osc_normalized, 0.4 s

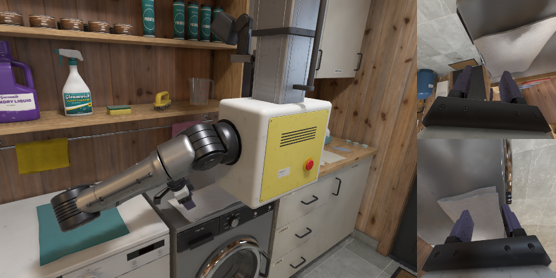R 297 -159 94, 17 0 -99, -99 1 -17, 56. L 283 125 102, 4 -51 -86, 92 -32 24, 54. Base. Camera -469 577 653, 77 -55 -31, -57 -82 4

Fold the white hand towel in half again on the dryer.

[0.005, 0.002, 0.031, -0.005, 0.080, 0.000, -0.20, 0.017, -0.002, 0.037, 0.064, 0.029, -0.021, -0.21, 0.000, 0.000, 0.000]
